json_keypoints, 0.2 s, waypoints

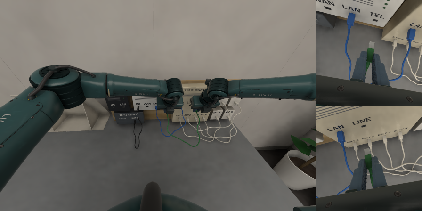R 541 -226 985, 53 0 -85, -1 -100 0, 12. L 542 -71 984, 51 0 -86, 0 -100 0, 12. Base. Camera 115 -4 1334, 80 -4 -60, -5 -100 0
{"right": {"points": [477.9, -225.9, 1087.0, 541.2, -210.5, 985.0, 541.0, -242.1, 985.0]}, "left": {"points": [480.3, -71.0, 1087.2, 541.9, -87.0, 984.3, 541.9, -55.4, 984.2]}, "base": [0.0, 0.0, 0.000]}

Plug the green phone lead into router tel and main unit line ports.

{"right": {"points": [493.9, -226.1, 1065.4, 558.2, -217.1, 963.9, 557.8, -237.1, 963.9]}, "left": {"points": [496.2, -72.8, 1064.6, 558.8, -83.0, 962.2, 558.7, -63.0, 962.2]}}
